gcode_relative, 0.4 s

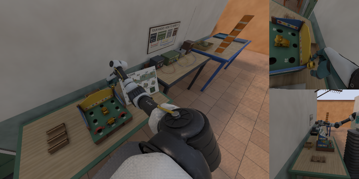R 609 -348 213, 0 -1 -100, 66 75 -1, 17, tips 7 24 125, 25 67 126, 7 45 69, -10 42 62, -22 41 56. Base. Head -46 46. Camera 50 -63 784, 48 -50 -72, -72 -70 0

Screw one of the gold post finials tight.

G91 G1 X0.0 Y0.0 Z0.0 A0.0 B0.0 C0.0 S0.0
M100 (thumb) 5.9 13.1 -0.8
M100 (index) -4.3 -12.7 -2.7
